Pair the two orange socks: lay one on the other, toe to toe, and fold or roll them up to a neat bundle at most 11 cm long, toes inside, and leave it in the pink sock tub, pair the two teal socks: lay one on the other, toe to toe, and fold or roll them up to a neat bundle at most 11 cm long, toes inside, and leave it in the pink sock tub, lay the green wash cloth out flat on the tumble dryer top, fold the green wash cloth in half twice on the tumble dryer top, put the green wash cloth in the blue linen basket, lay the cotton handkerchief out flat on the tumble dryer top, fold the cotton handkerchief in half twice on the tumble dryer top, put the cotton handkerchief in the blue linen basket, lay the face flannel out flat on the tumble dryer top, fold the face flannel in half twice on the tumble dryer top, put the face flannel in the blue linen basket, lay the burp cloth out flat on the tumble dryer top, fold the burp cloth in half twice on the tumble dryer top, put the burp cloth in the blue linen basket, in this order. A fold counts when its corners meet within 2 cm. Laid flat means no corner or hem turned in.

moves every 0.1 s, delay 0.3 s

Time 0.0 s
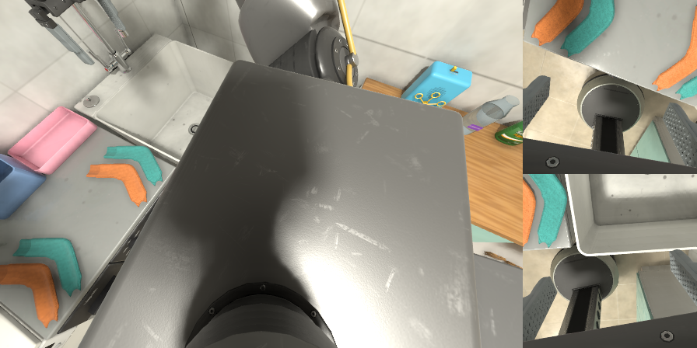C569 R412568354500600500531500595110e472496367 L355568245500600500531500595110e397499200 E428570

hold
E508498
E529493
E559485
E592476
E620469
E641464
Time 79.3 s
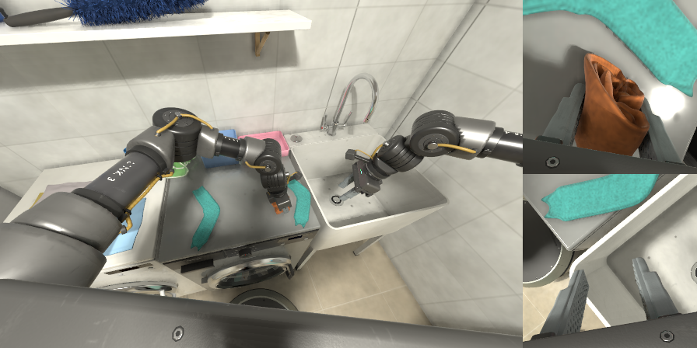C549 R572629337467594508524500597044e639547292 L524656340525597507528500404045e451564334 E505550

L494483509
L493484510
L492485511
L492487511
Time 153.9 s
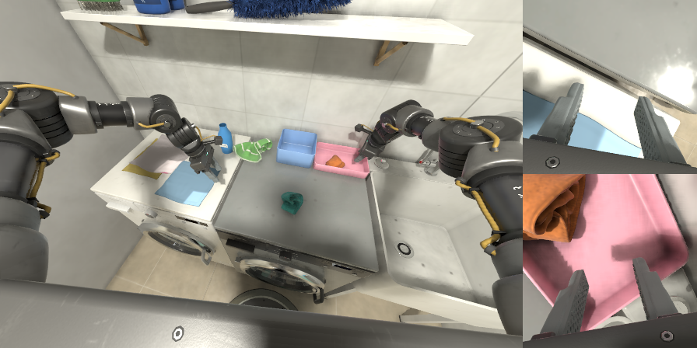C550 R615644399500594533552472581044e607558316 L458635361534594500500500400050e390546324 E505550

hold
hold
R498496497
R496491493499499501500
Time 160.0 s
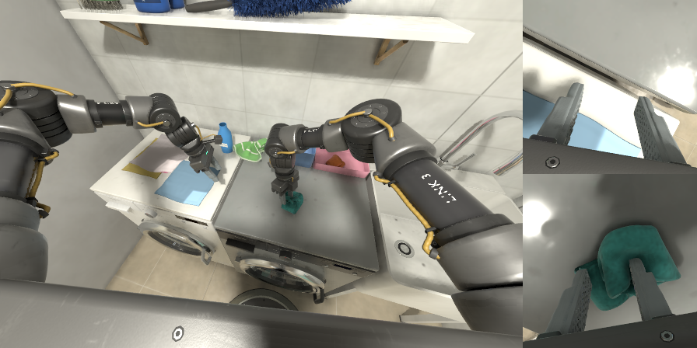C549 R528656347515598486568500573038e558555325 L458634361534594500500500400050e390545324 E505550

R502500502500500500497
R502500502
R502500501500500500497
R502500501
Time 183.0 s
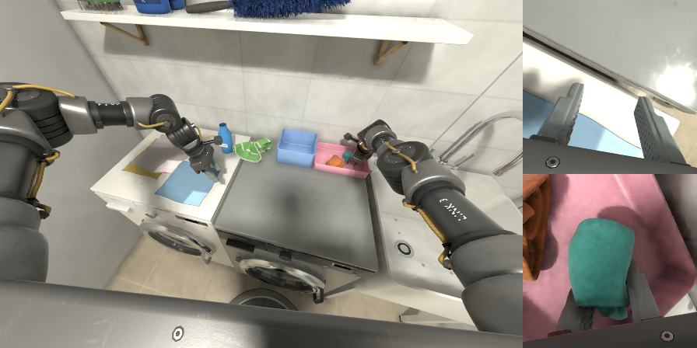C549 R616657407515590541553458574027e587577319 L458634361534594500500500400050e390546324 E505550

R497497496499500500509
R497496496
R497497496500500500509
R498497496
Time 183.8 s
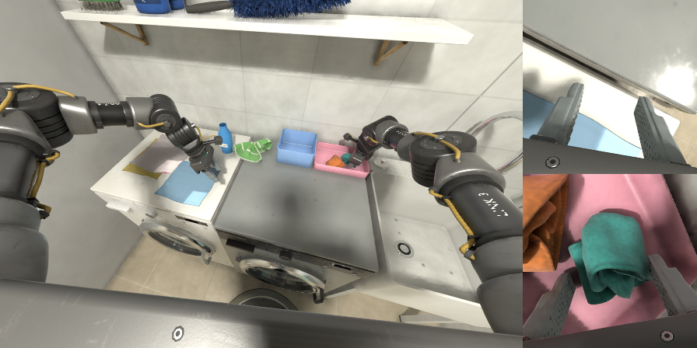C549 R614655403515590541553458574072e599568318 L458634361534594500500500400050e390546324 E505550

hold
R498499497
R496496494
R495490491
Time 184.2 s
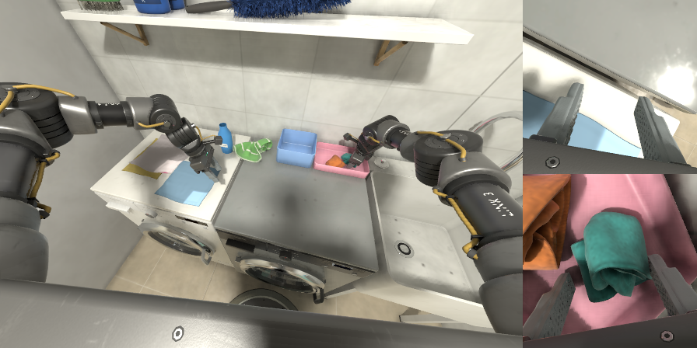C549 R614655403515590541553458574072e601567317 L458634361534594500500500400050e390546324 E505550

R493484489
R494478489
R495476490500500500497
R496476490499503502500
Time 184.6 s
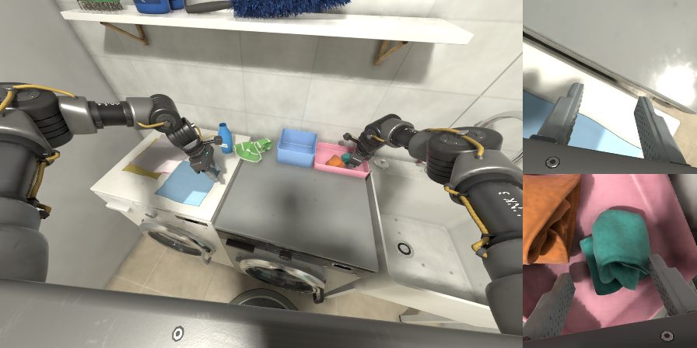C550 R612652400515590541553458574072e605564316 L458634361534594500500500400050e390546324 E505550

R496477489498505504494
R496477489498507505500
R496477488498507505497
R497477488498506504500
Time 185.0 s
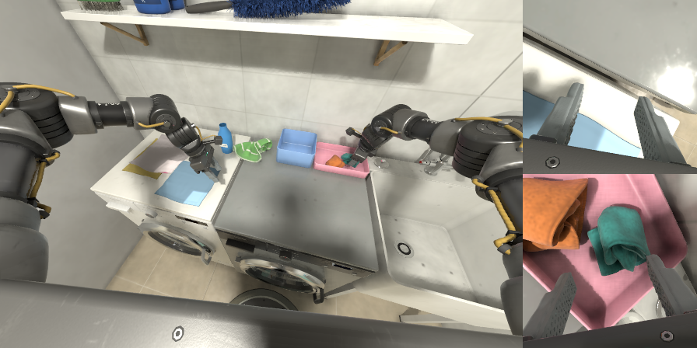C549 R610642396515591540556459572066e612556313 L458634361534594500500500400050e390546324 E505550

R496478487498506504500
R497478487498506504500
R497480488498505504497
R498484492498503503500
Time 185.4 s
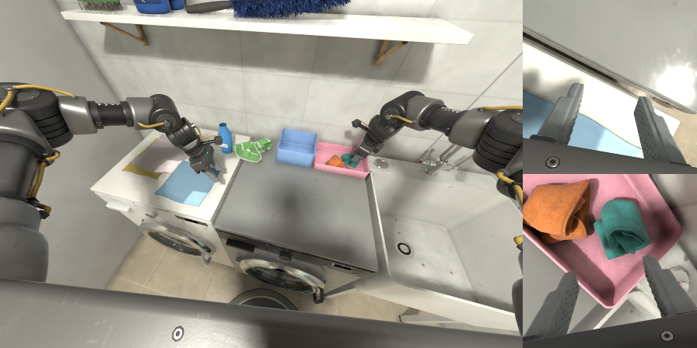C549 R608632391512592537565464568063e617550311 L458634361534594500500500400050e390546324 E505550

R498490495499502501500
R499495498
R500499499
hold
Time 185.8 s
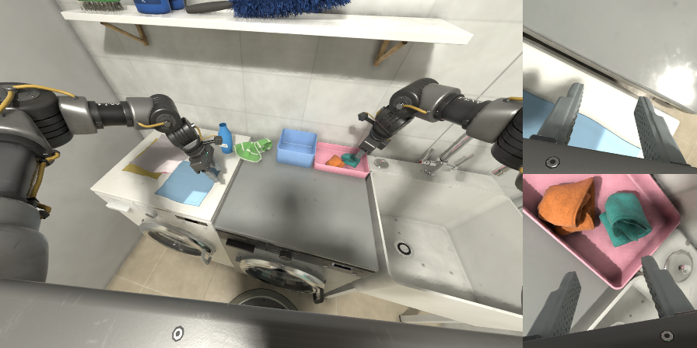C549 R607625387510594534570469564060e620545308 L458634361534594500500500400050e390546324 E505550

hold
R497499496500499501500 L503499502500497500500
R493498492500498502500 L506499506500495499500
R488496486499497503500 L511498511500491499500
R484495481499496504500e512493490 L516498516500487499500
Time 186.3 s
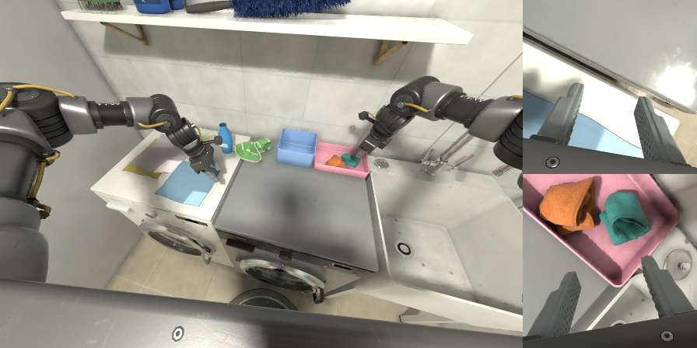C549 R607624386511594534571469564060e621544308 L458634361534594500500500400050e390546324 E505550

R480494477499495505500 L519498519500484500500
R480495475499494505500 L519498519501483500500
R480495476499494505500 L518498518501484499500
R480495475499494505500 L518499519501484499500
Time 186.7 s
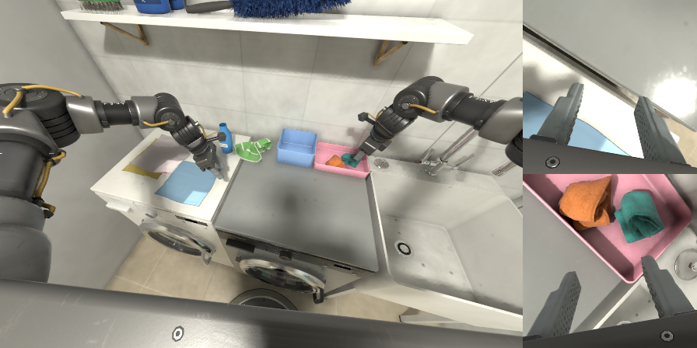C549 R602623381506594533569472567060e624543305 L462634366535594504513500401050e393547325 E505550

R481495475499494505500 L517500519501483499500e519502507
R481496475499494505500 L518499518501483499500e518500508
R482498475499494505500 L517499518501483499500
R482498475499494506500 L516499517500484499500
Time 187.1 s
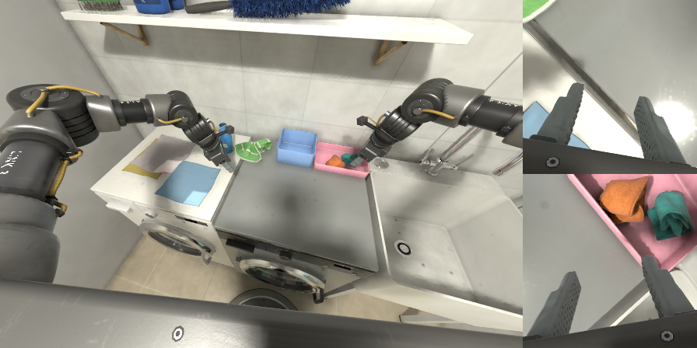C549 R594621371496594533565478573060e630542300 L470633374533593513536500407050e400549329 E505550

R482500474498494506500 L515502516500484499500
R483498475499493505503 L516500517501483499503
R483500475499493505500 L516502517502483500500
R483500475498493506493 L515503516501484500500
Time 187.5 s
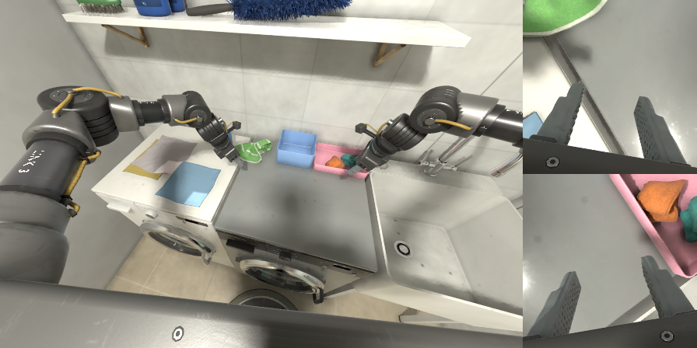C549 R586621360487594531560483578060e635543295 L477634381530593521558500418050e409551332 E505550

R484500474498493506500 L515505515501484499495
R484500474499493505491 L514507515502484499500
R484500475499493505500 L513509515502484500500
R484500475498493506500 L513510514501484500500
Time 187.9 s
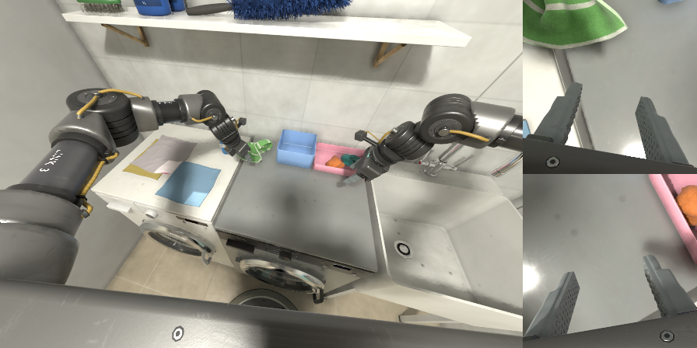C549 R579620350477593527553489584063e640545291 L484635389525592529576500434053e418553334 E505550

R485500474498493506500e508501489 L514512514501483499500
R486500474498493505497 L513512514502483499500e530510501
R486500475498493505500 L512513513502484500500e534508500
R487499477499494505500 L511511513502486500503
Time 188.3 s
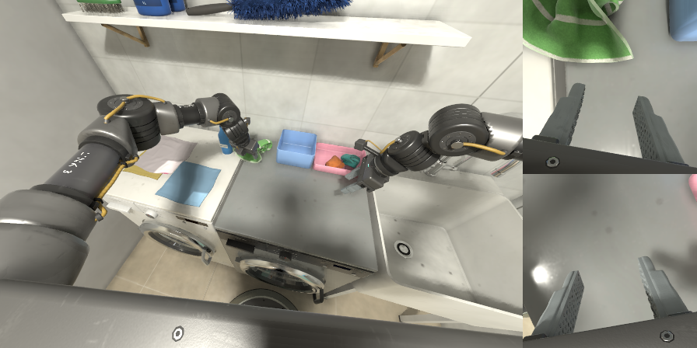C549 R572620339467592523545494589054e643547286 L489639395518592535589500454048e430558336 E505550

R491500482499496504500 L508510509501489500500
R494500488499497503500 L505506506501493500496
R496500494 L502503503500496500500
hold
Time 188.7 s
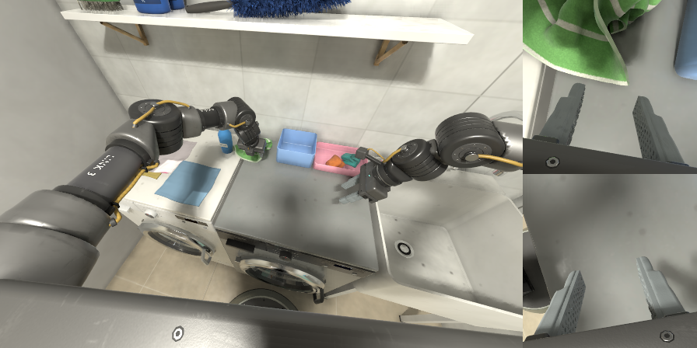C549 R566619328459589518537499593051e645546283 L495643401510591541597500476051e443561336 E505550

hold
hold
hold
hold
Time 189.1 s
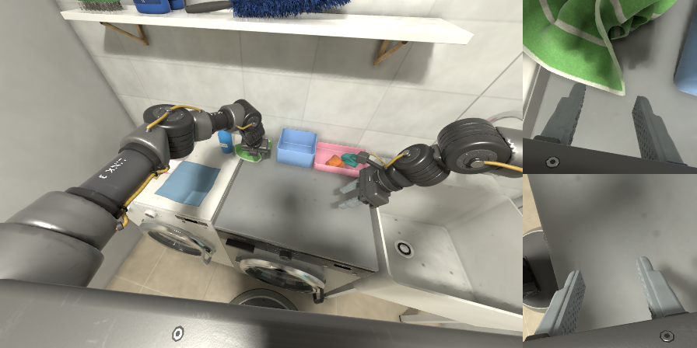C549 R565619325456588516534500594051e646547281 L496645403507591541599500483047e448562335 E505550

L501502501
L501504502
L501508504
L502511506
L503514507
